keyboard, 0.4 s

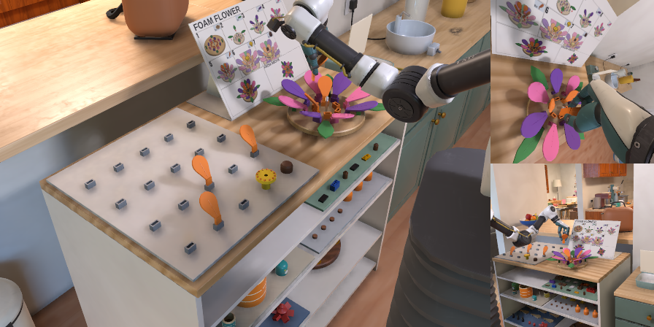R 175 592 1235, 24 96 -10, -10 13 99, 3, tips 15 33 124, 16 58 125, 7 45 63, -10 43 56, -22 42 51. Base. Camera 774, -1 59 81, 100 2 0

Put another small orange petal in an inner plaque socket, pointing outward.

> d34 f3 w12 i2 e14 j3 x3
